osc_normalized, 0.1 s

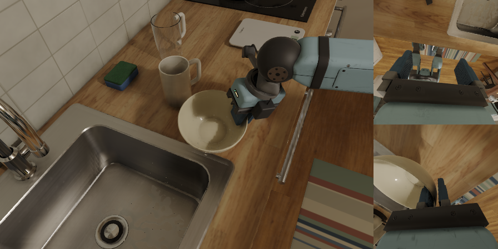R 539 -641 1011, 30 1 -95, -68 -70 -23, 13. L 557 -36 1231, 0 0 -100, 0 -100 0, 94. Camera 433 -235 1486, 33 -54 -77, -89 -45 -7

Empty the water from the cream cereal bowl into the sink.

[-0.059, -0.061, -0.009, 0.094, 0.025, 0.002, 1.00, 0.000, 0.000, 0.000, 0.000, 0.000, 0.000, -1.00]
